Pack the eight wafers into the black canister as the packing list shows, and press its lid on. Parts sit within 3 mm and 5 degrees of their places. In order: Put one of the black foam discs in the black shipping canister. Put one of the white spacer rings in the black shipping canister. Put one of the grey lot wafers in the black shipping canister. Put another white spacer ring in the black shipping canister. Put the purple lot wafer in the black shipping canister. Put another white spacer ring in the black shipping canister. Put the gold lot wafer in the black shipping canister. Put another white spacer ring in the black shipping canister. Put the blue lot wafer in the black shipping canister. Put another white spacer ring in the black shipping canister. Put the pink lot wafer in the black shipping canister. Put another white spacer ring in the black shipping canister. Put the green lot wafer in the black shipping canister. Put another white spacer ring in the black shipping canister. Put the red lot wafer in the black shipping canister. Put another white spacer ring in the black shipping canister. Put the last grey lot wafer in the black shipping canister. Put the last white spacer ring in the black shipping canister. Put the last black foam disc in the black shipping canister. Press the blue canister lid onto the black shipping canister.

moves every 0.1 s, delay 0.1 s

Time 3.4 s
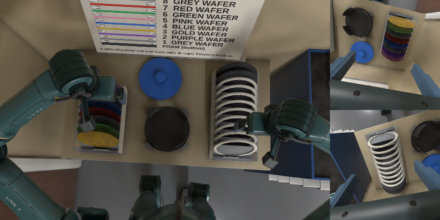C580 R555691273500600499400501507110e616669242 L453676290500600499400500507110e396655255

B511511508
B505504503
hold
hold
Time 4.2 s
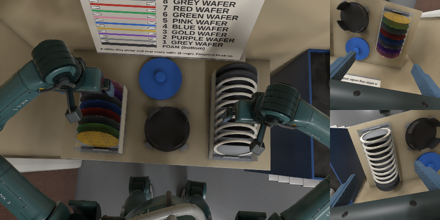C580 R551692278499600498400499509106e613669246 L449676292500600500400500505110e393655257

R512520521495521512460e515503482
R516527528494528515460e517512481
R521533534492533516460e515519484
R524536537491536516460
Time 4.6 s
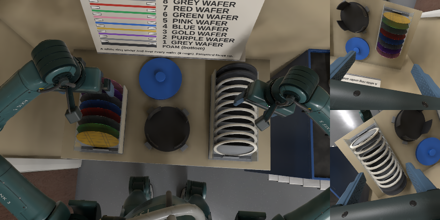C580 R560705292473596493418481554066e620674239 L449676292500600500400500505110e393655257

R526537539491537515460
R528538540490537514460
R528539541488537513463
R528540541487537512500
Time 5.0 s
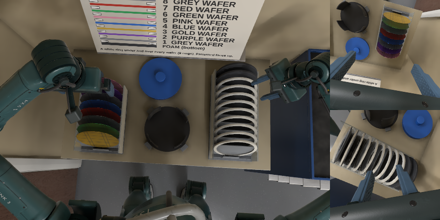C580 R572722309451587499465482592030e622683237 L449676292500600500400500505110e393655257

R524538538485533510500
R519535534483528508500
R511528526486520506500
R504519516490512504500
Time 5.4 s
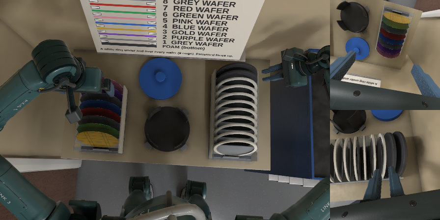C580 R579736322442581500503502600015e616689245 L449676293500600500400500505110e393655257

R501509507494506502500
hold
hold
hold
R498502502498500500500
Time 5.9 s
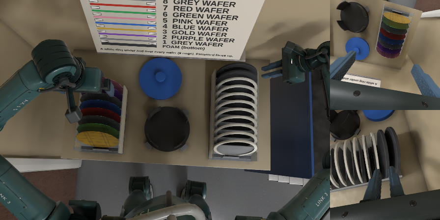C580 R579738323441581499506506600015e614690248 L449676292500600500400500505110e393655257

R496504503495500500500
R494507503492500501500
R493509503490500501500
R492511502490499500500
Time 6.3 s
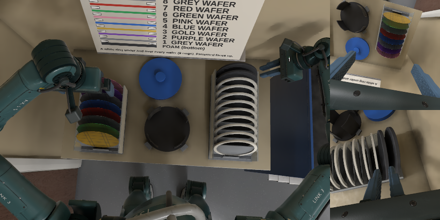C580 R577740324440580490506517598015e607691254 L449676292500600500400500505110e393655257

R491511502491500500500
R492510501493500500500
R493509499496500500500
R493509498497500500500
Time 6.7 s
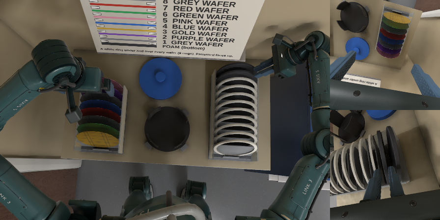C580 R574745325440578482506527596015e600693260 L449676293500600500400500505110e393655257

R493510498497500500500
R493510498
R494508498498500500500
R497504499
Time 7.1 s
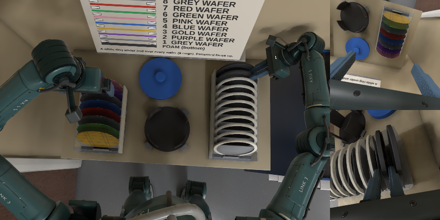C580 R571749324440577479506531595015e598696260 L449676292500600500400500506110e393655257

hold
hold
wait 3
R501500499
hold
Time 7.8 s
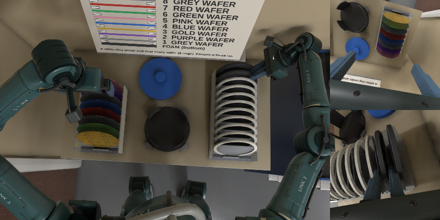C580 R571749323440577478506531595015e598696261 L449676292500600500400500505110e393655257

hold
hold
R500500500500500500485
hold
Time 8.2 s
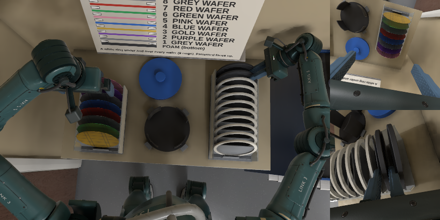C580 R571749323440577478506531595009e598696260 L449676292500600500400500505110e393655257

hold
hold
R500495501501500501500
R500486502502501502500
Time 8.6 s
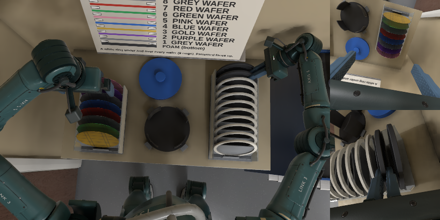C580 R571748324439577479506530595008e599695260 L449676293500600500400500505110e393655257

R501477502504501503500
R502470503505501503500
R502461504506501505500
R501453504508501506500
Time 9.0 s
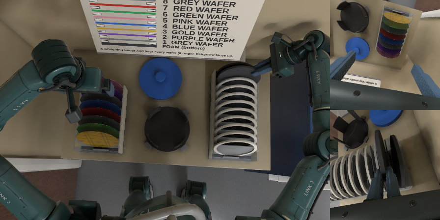C580 R571735325435575486506524597008e604691257 L449676292500600500400500505110e393655257

R489458504507504510500
R467472503504508517500
R455490500496513522500
R458502497487519524500
